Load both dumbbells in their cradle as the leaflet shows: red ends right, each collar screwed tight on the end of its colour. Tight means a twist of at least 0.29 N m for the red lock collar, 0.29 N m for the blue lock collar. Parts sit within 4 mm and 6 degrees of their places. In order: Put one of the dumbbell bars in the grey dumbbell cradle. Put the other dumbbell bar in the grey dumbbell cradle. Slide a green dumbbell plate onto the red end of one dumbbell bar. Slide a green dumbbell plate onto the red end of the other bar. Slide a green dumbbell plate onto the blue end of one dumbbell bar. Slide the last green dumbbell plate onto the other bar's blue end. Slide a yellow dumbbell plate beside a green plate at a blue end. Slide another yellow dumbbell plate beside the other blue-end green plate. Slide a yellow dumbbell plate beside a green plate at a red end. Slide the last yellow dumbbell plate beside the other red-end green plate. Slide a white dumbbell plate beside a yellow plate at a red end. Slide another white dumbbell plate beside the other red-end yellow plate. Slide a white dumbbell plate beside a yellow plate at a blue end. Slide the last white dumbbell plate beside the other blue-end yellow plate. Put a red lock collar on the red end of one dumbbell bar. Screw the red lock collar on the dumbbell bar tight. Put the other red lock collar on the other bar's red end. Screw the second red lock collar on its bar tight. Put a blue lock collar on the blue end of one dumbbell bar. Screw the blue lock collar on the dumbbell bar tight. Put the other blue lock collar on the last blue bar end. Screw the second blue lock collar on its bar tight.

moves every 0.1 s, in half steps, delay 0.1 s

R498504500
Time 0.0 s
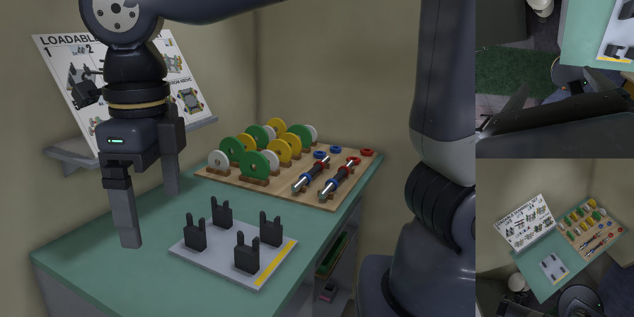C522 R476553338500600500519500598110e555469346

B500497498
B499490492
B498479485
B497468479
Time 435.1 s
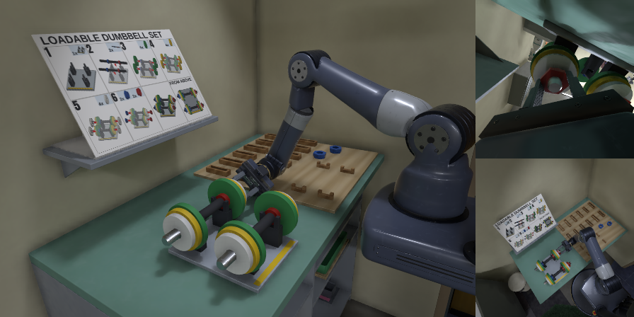C522 R497608457443501418568557454046e549530482

R496504499440502414500
R496504499440502414500
R496504499440502414500
R496504499440502414500
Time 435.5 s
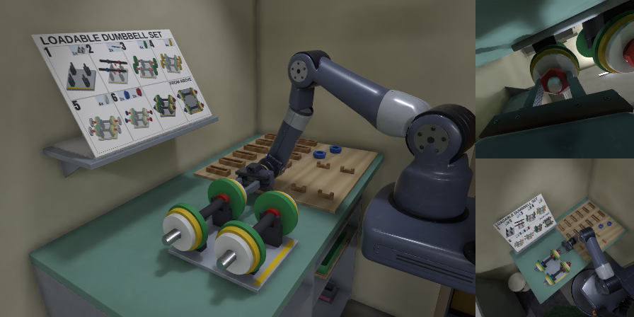C522 R497608457444500417581482444046e548530482

R496504499440502414500
R496504499440502414500
R496504499445502421500
R496504499465502448500
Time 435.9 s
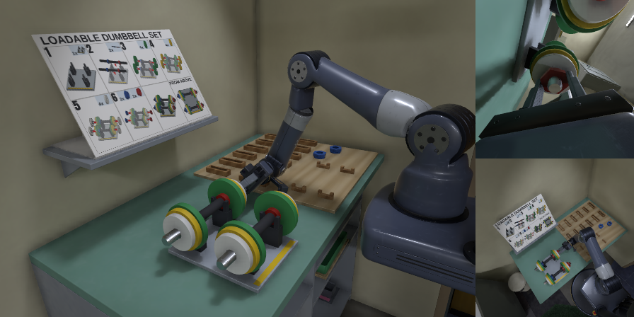C522 R497608456443500418547418468046e548530482

hold
hold
R496504499500500500500
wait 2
R496504499500500500515
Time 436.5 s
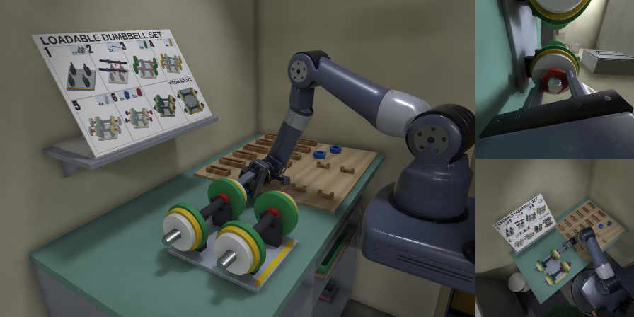C522 R497608456443500418527406481046e548530482

hold
hold
hold
R498504502503500505500
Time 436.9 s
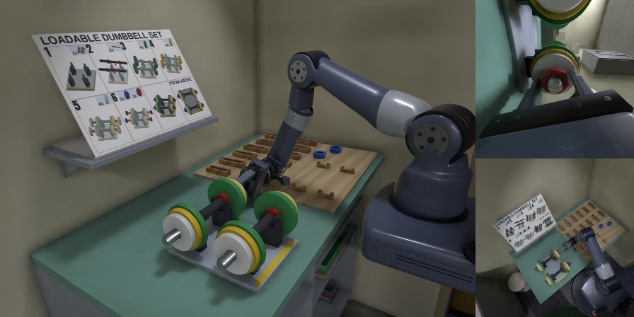C522 R497608456443500418527406481061e548530482

R498504502522500532500
R498504500542500559500
R496504499550500572500
R496504499553500577500
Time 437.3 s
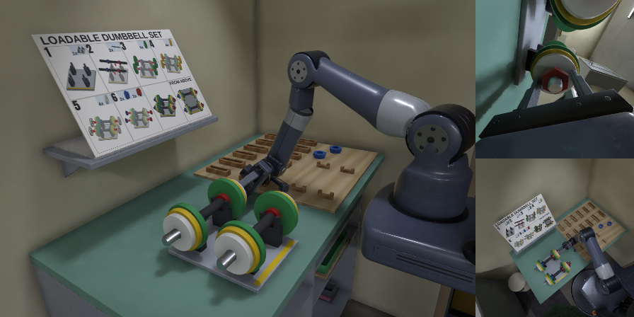C522 R497608456443500418553424463061e548530482

R496504499553500577500
R498502500553500577500
R498502500553500577500
R498504500551500576500
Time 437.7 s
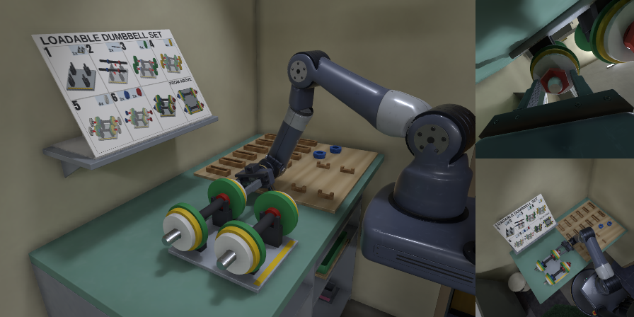C522 R497608456443500418581484444061e548530482

R496504499551500576500
R496504499553500577500
R498504500553500577500
R498504500550500570500
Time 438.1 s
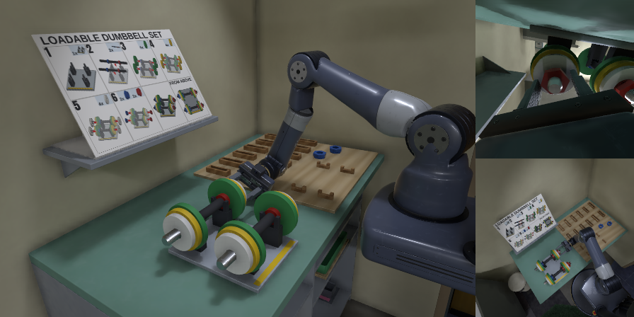C522 R497608456443500418571551451061e548531482

R498504502532500543500
hold
hold
R496504499500500500460
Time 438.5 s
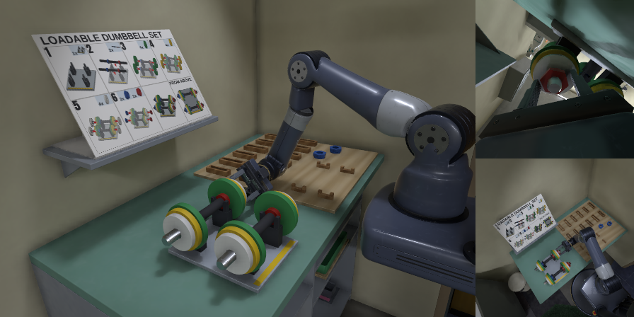C522 R497608456443500418554576463061e548530482

R496504499500500500460
R496504499500500500460
R498504500500500500460
R498504500500500500490
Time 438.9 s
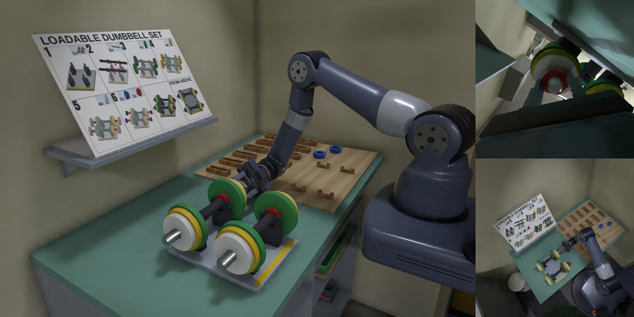C522 R497608456443500418553576463047e548530482

R498504500498500500490
R498504500498500500490
R498504500500500500500
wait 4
R498504500497500493500
R498504500492500489500
R498504500490500486500
R498504500490500486500
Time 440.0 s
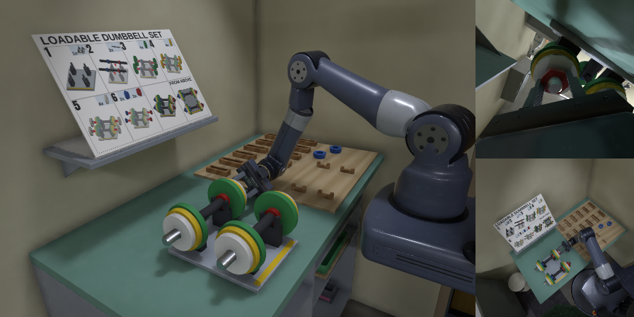C522 R497608456443500418556573461046e548531482

R498504500490500486500
R498504500490500486500
R498504500490500484500
R498504500490500484500
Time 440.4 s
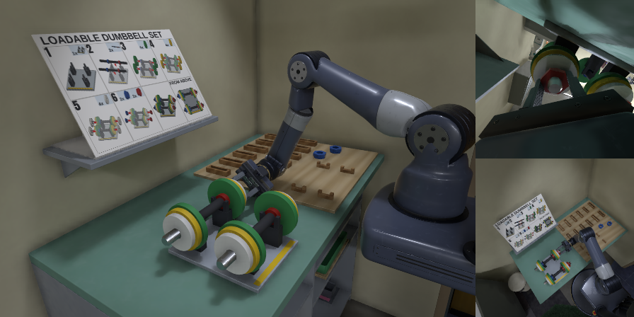C522 R497608457443500418562565457046e548531482

R498504500503500505500
hold
hold
R496504499498500498500
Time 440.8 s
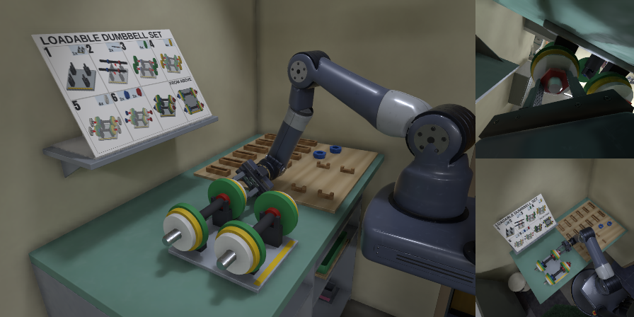C522 R497608456443500418562565457046e548531482

hold
R496504499498500498500
hold
R496504499497500495500
R496504499495500493500
hold
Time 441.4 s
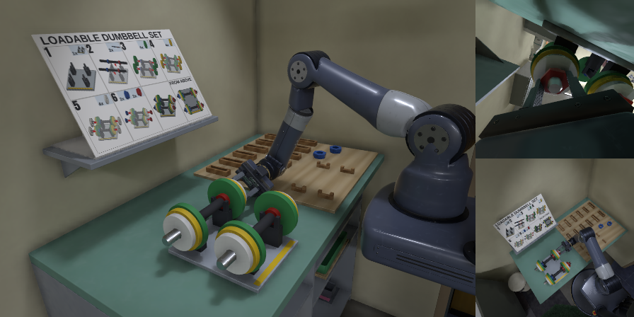C522 R497608456443500418564563456046e548531482

R496504499497500495500
R498504500497500495500
R498504500497500495500
R498504500495500493500
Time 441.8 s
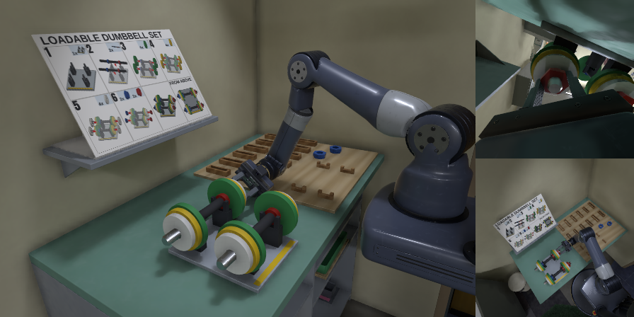C522 R497608457443500418565561455046e548531482

R498504500493500491500
R496504499500500500500
hold
hold
